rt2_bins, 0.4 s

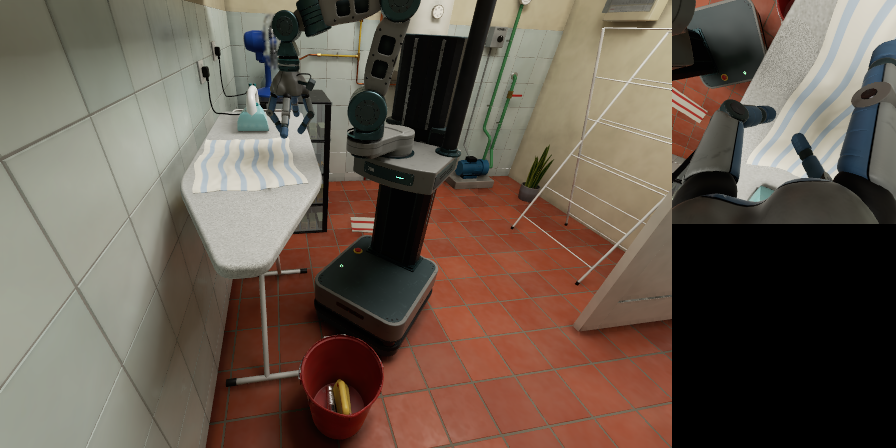R 343 -219 964, 1 1 -100, 55 -83 0, 38, tips 0 -28 158, 124 0 138, 0 29 158, -124 0 138. Camera 1037 425 1229, -70 -46 -55, -58 82 4

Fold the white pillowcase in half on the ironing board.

0 86 64 118 128 129 81 215 128 133 126 126 128 130 128 121 125 130 128 130
